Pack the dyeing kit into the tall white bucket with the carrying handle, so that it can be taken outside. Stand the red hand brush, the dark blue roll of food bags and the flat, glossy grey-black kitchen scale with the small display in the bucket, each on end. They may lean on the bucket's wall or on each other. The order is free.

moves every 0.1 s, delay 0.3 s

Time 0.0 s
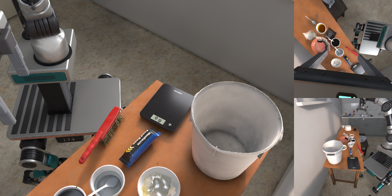C550 R424618347500600500493500600128e410573430

hold
R505506504500498501500
R514514511499496502493
R525525519498492503500
R534533526497489504493
R539539530497487504500
R542543533497486505496
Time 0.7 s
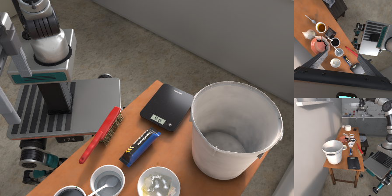C550 R427622350498600499489501599121e410571434

R544544534497486505500
R545544535497486505496
R546544535497486505500
R545544535497486505496
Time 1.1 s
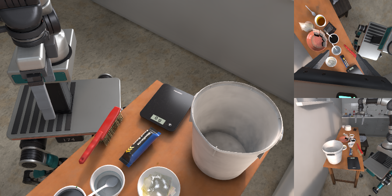C550 R438633358494600496477503597113e411568442

R545544535497486505500
R545544535497486505500
R545544535497486505500
R545545535497486505500
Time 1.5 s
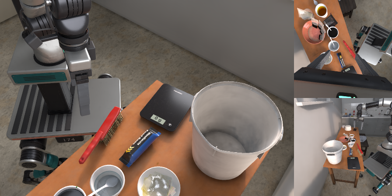C550 R454649371489599491461504592105e412567449

R545544535497486505500
R545544535497486505503
R545545535498486505500
R545545535498486505495
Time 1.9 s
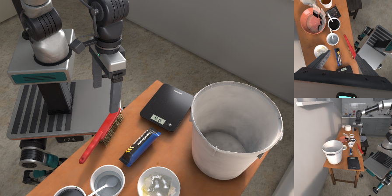C550 R468663382485598485447505585105e417567450

R545547534497486505500
R544547534497486504500
R543549533497487504500
R542550531497487504500
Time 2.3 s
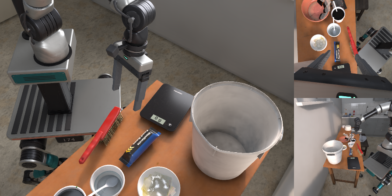C550 R482677393482596480434503575103e427571449

R540553529498487504500
R538555526498487504500
R532556521498489503500
R525557516498491503500
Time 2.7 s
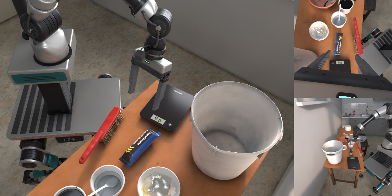C550 R495693403480594474424502565103e441577448

R518554509498493502500
R510551503499494502500
R505539500
R502524498
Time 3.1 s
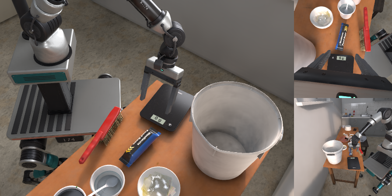C550 R504710409479593470417500556103e454587447

hold
hold
hold
hold
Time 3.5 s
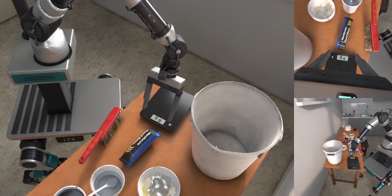C550 R505720408479593469416499554103e460592446

R497513494e503506493
R494527488e508513489
R491538483e512519486
R491539483e513520488
R493535486e513519490
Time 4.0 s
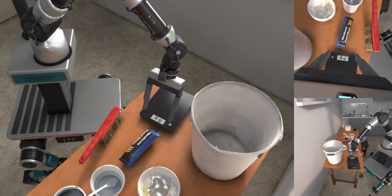C550 R505722408480593469416500553103e461593445

R496530491499499499500e511517493
R504521500499496499500e510513499
R513511510500493500500e508508505
R521504518500490500500
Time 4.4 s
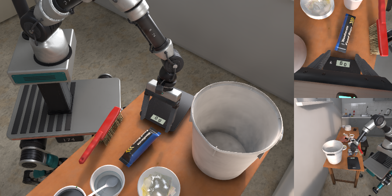C550 R502734403479593469416499554103e465600442

R526501522500488500500
R528501525500487500500
R528502526501487500500
R524501522501489500500
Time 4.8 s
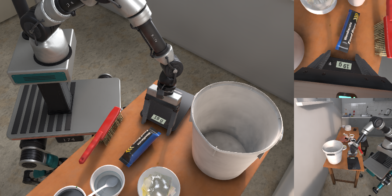C550 R506737404482592467412500548103e468602444

R520499520501491500487
R514488516501494500500
R510474514500497499500
R508458517498501496500
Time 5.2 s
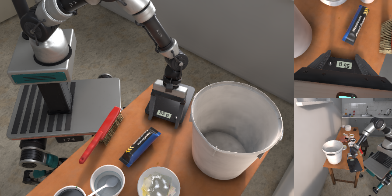C550 R513738410486592465407500537103e469603446

R509451524496506493500
R511455534493511489500
R512464540491514486500
R513475544490516484505
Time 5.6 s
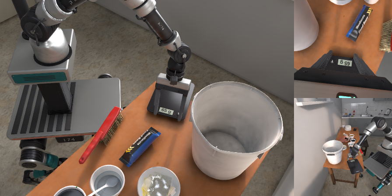C550 R517729416489593464406502534090e466597451

R514484545489517483500
R513490546489517483500
R513495547489517483503
R513498547489517483500
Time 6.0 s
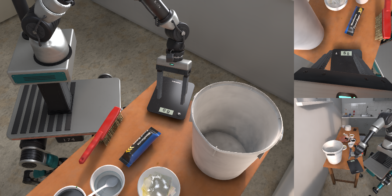C550 R521718429497590456413520546090e462590465

R513501547488516483500
R513503547488516483500
R512505548487516483500
R512507548487516483500
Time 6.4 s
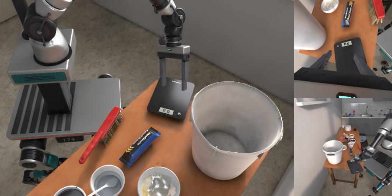C550 R525716443504584446429541558093e463592481

R512509548486515483500
R511511547485514483505
R510514546485514483500e508549550
R509516543484513483500
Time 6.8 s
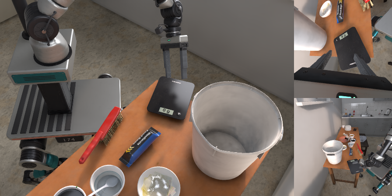C550 R528718458508575434449560562093e465601499

R509519539483513484496
R508521533482512485500
R507522526481511486497
R505522516480509487500
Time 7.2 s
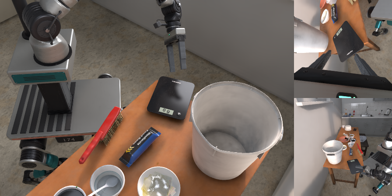C550 R531722471510563423468575558098e466612510

R503522505479507489500
R501520493480505491500
R500517485481504494500
R500512486487502496500
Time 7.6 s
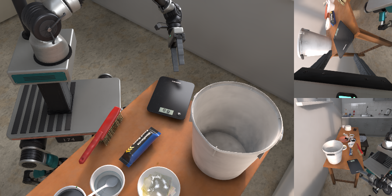C550 R534729480507542410490591541092e469642523

R500507491493501498503
R500502496497500499500
R500500498499500500495
R500500499
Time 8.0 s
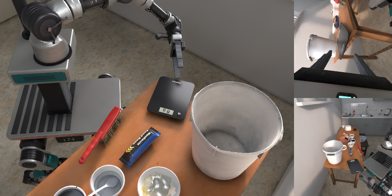C550 R534734477505524403498597524092e469658524

R500500500
R500500500500500500505
hold
hold
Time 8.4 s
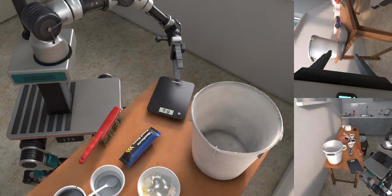C550 R534734476505522403499597522093e469659524

R497503493495500500493
R494505485490499500485
R492507479486499499500
R492507476485499499487
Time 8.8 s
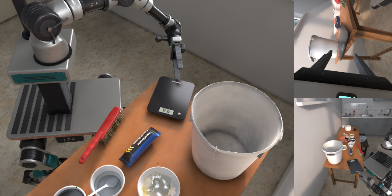C550 R534734476505522403499598522083e469659524

R494507474488500499500
R497506471491500500490
R499504472493500500500
R499504475495500500500
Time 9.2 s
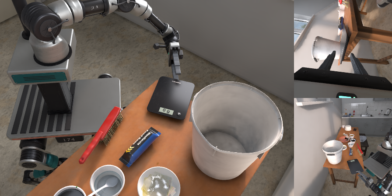C550 R531737469506507400500600507062e468668523

R500502483
R500502490
hold
R500500499500500500460
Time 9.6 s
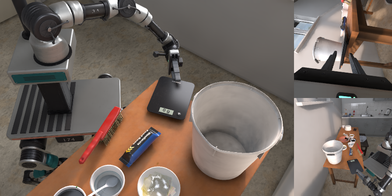C550 R531738461506501400500600501052e469672521

R500500500500500500460
R500500500500500500460
hold
hold
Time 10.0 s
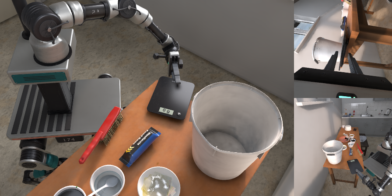C550 R531738460506500400500600500020e469672520

hold
R500499500
R500487500
R500471500
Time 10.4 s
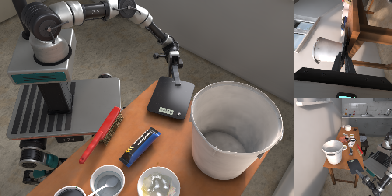C550 R531738460506500400500600500014e469672520

R500451500500499500500
R499437500500499499500
R498429500501498499500
R497426500503497498500
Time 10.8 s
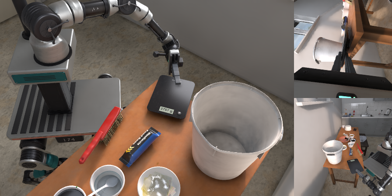C550 R531731460507502400500600502014e469664523

R496425499504496498500e482421507
R496426498505495497500e478420501
R496426496505495497500
R496426495506495496500
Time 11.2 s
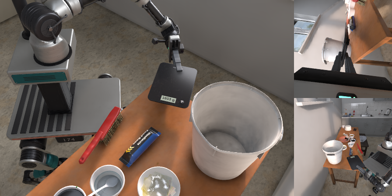C550 R531712460510505401502600506014e466646527

R497427494507494496500
R497428491508493496500
R498429488509492496500
R499429484510492495500
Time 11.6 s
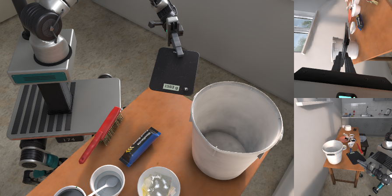C550 R530686458518514403506599515014e456614525

R502431479511491494500
R504433474512490494500
R506437469513489494500
R509440464514489494500
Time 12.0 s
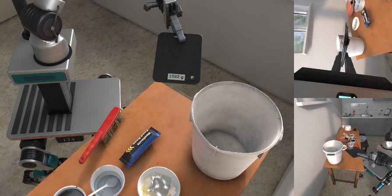C550 R530664454528525407509596528014e443590515

R512445459515488494500
R515449454516488494500
R518456449518487495500
R521462446519487496500
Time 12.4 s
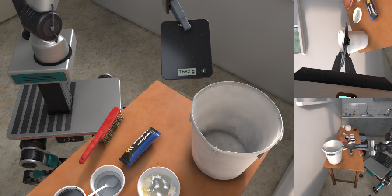C550 R532647445540536415510590543014e432577501

R524471445519487497500
R526478445519488497500
R527487447518490498500
R527494452516491499500
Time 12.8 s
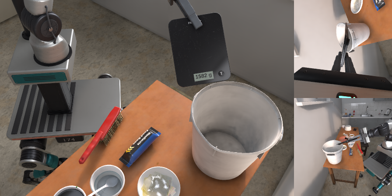C550 R539634427554553434505576565014e418566478

R521497466510494499500
hold
R506497493
R503498499
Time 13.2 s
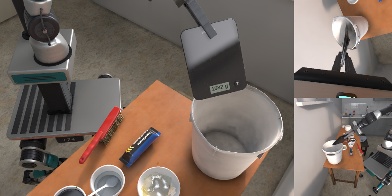C550 R547632412560564452497561579014e422567471

hold
hold
R508513491504499502500
R516527481508498505500
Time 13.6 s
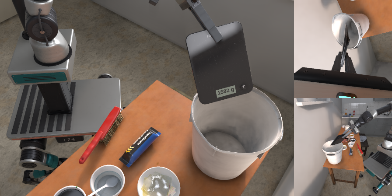C550 R549631410561565454497560580014e424567471

R523543471513497509500
R527551467515496510500
R526556467517496510500
R525561468517497510500
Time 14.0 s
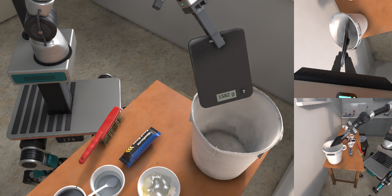C550 R553638406558571460493554584014e432570467

R520564472517497510500
R516567477516497510500
R512566484514498509500
R508564489512498507500
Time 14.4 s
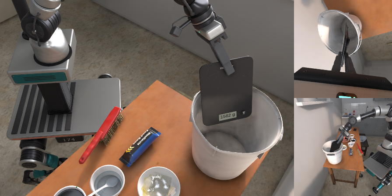C550 R561657396549584477484535592014e449581453

R505559496509499505500
R501553499506500503500
R500545502504500502500
R499538503
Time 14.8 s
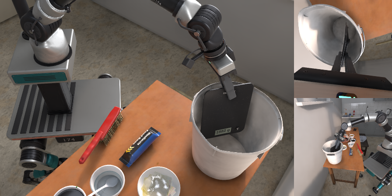C550 R564678392541591491479519596014e460594441

R499530502
R499523502
R499514501
hold
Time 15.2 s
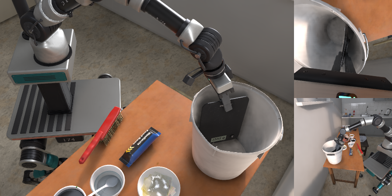C550 R564690392540592494478515596014e463599438

hold
hold
hold
R500502500499500501514
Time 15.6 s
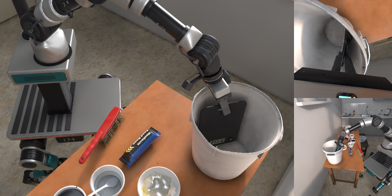C550 R564695393540591494478515596014e463600438

R500502500499500501512
hold
hold
R499492501
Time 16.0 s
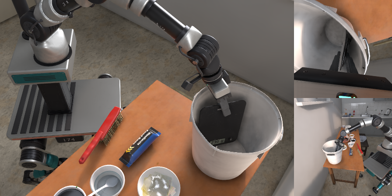C550 R564695393540591494478516596028e464600438

R499477503
R499458505
R499442506
R495433505502501501506
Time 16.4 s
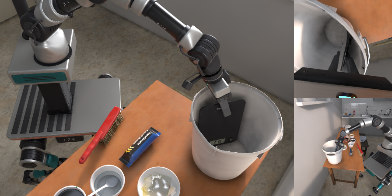C550 R564693393540592494478516596026e463599439

R487430502504504502500
R475438497507508504512
R460452492510512506500
R449469489513516509504
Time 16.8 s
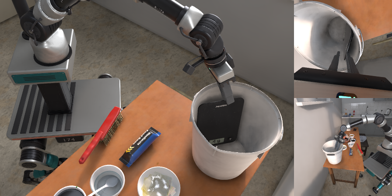C550 R563674394539592494479515597032e459594441

R443483488515518510500
R442493488515519510504
R441500487516519511500
R442503487516519511504
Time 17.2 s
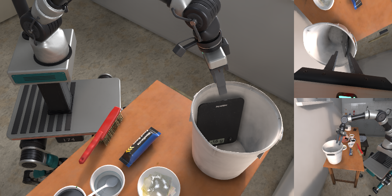C550 R549661391532595500494502600042e453589440

R442506487516519511500
R443508487515519511503
R444509487515519510500
R445511487515520510504
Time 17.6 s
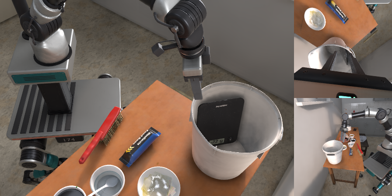C550 R531662387522597511515486598050e448586436

R446511487516520510500
R447512487516519511500
R448512486516519511500
R449512486516519510500
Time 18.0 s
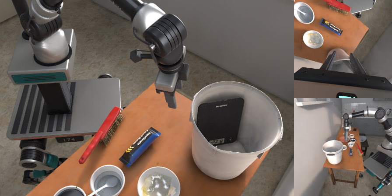C550 R513665383515596523538473589057e444586432

R449513487515519510500
R450513486515519510504
R451513487515519511500e495514476
R453514486516519511500e495517474
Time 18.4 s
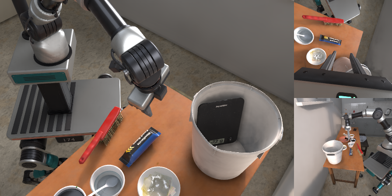C550 R497669378510593536559465573057e442588425

R454514486516519510497e494519473
R455514486516519510500
R455514486515519510500
R457515486515519510500
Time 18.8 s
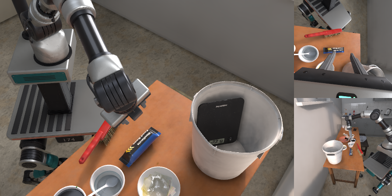C550 R482673374509587549576462553058e440593417

R458516486515519510500
R459516486516519510500
R460516486516519510500
R461517486516519510500
